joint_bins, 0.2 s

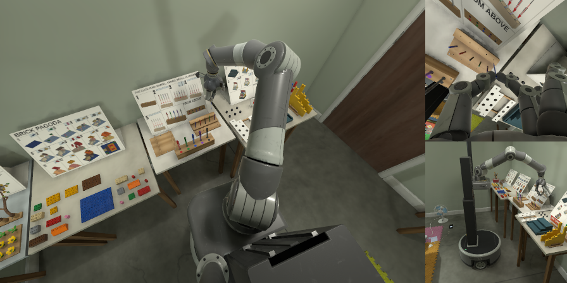R joints 37 57 45 78 -62 66 45, 733 -125 974, 10 -1 -99, 67 -74 7, 0, tips 0 -12 176, 30 111 168, 0 9 178, -30 102 173. Torso joints 837. Base. Head -20 58. Camera 5 133 1692, 50 -18 -85, -34 -94 0

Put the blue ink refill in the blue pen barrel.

128 129 128 128 127 128 128 0 128 128 128 128 128 128 128 128 128 128 128 128 143 128 128 128 128 128
